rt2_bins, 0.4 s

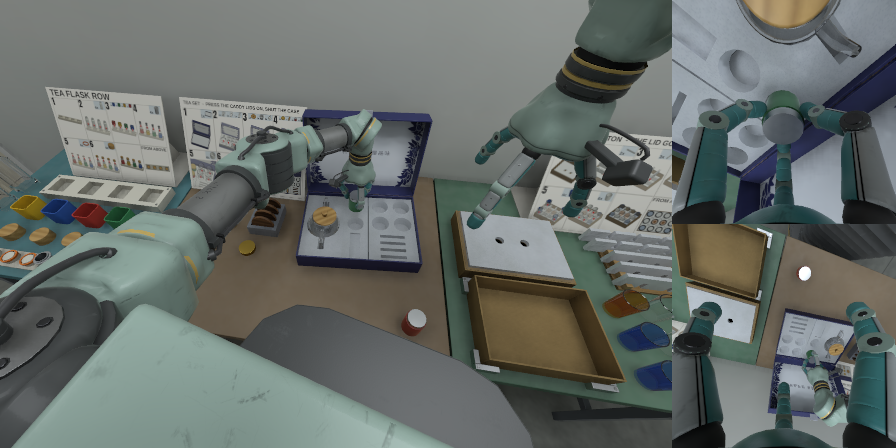R 441 -106 411, 0 0 -100, 0 100 0, 142, tips 0 -82 147, 71 41 147, -71 41 147. L 645 179 84, 0 0 -100, 0 100 0, 42, tips 0 29 146, 27 -15 146, -24 -14 146. Base. Head 22 52. Camera 97 28 690, 56 23 -80, 37 -93 0

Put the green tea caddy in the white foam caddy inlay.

0 128 128 128 128 128 128 0 128 128 128 128 128 128 128 128 128 128 128 120 128 128 128 206 128 128 128 128 128 128 128 128 128 128 128 128 128 128
